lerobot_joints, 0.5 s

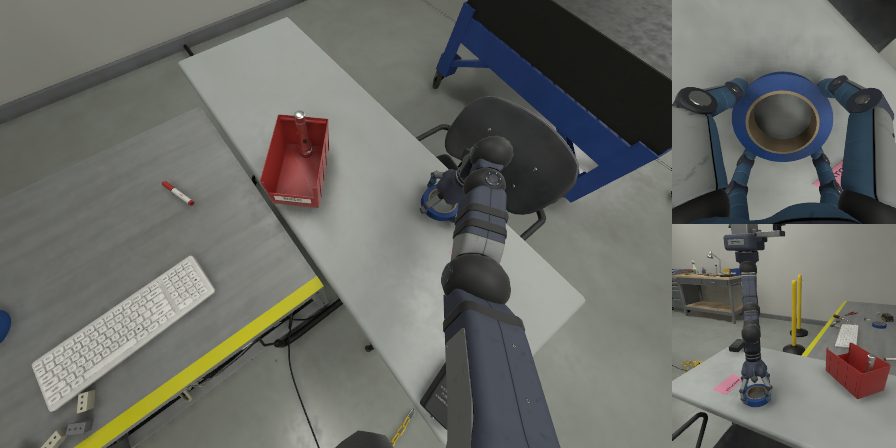R joints 55 54 42 1 -90 134, 335 -483 772, 6 -8 -99, -98 17 -7, 103, tips 0 -62 147, 60 -1 147, 0 57 147, -59 -1 147. Torso joints 274. Base. Camera 246 -33 1418, 31 -22 -93, -58 -81 0
{"j1.pos": 55.2, "j2.pos": 53.8, "j3.pos": 41.8, "j4.pos": 1.3, "j5.pos": -89.8, "j6.pos": 133.8, "grip.pos": 69, "thumb_x.pos": 0.0, "thumb_y.pos": -62.3, "thumb_z.pos": 147.2, "index_x.pos": 59.6, "index_y.pos": -1.3, "index_z.pos": 147.1, "middle_x.pos": 0.2, "middle_y.pos": 56.9, "middle_z.pos": 147.2, "ring_x.pos": -59.2, "ring_y.pos": -0.8, "ring_z.pos": 147.0, "t1.pos": 274.0, "forward.pos": 0.0, "left.pos": 0.0, "turn_left.pos": 0.0}

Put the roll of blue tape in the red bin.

{"j1.pos": 51.5, "j2.pos": 44.1, "j3.pos": 71.9, "j4.pos": 0.5, "j5.pos": -100.5, "j6.pos": 136.9, "grip.pos": 59, "thumb_x.pos": 0.0, "thumb_y.pos": -47.6, "thumb_z.pos": 146.6, "index_x.pos": 32.2, "index_y.pos": -0.1, "index_z.pos": 143.5, "middle_x.pos": 0.2, "middle_y.pos": 31.9, "middle_z.pos": 143.6, "ring_x.pos": -32.2, "ring_y.pos": 0.2, "ring_z.pos": 143.3, "t1.pos": 274.1, "forward.pos": 0.1, "left.pos": 0.0, "turn_left.pos": 0.0}
